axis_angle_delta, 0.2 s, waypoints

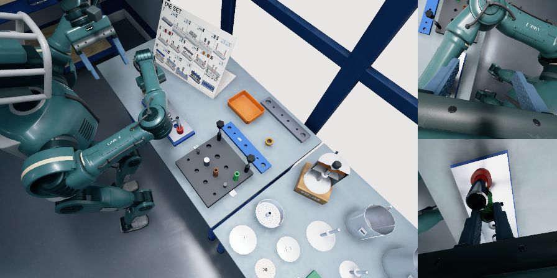R 394 123 952, 0 1 -100, 97 24 1, 19. L 285 -28 1296, 15 -50 -85, -96 -28 0, 82. Base. Camera 349 -600 1808, 18 44 -88, 93 -38 1

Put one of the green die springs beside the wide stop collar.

right position: -0.1 0.0 -0.8; rotation: -0.12 0.02 -0.99 0.8; gripper: 0.0
left position: 0.1 0.1 0.1; rotation: 0.82 0.04 0.58 0.5
base: 0.0 0.0 0.0
